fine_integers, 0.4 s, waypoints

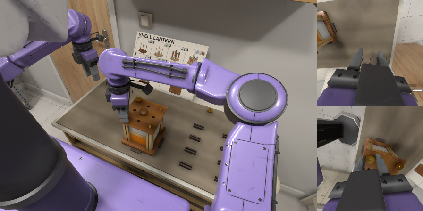R 347 115 187, 0 0 -100, 89 45 0, 37. L 461 345 217, 0 0 -100, 28 96 0, 44. Base. Camera 39 -136 626, 65 26 -71, 40 -92 3
34722,11515,18652,-16400,-26787,31,3668,46113,34488,21691,4398,31091,3,4416,0,0,0

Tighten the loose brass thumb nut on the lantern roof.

34738,11554,18631,-2731,-31286,48,3668,46117,34482,21697,4400,31141,-44,4416,29,-1,-8
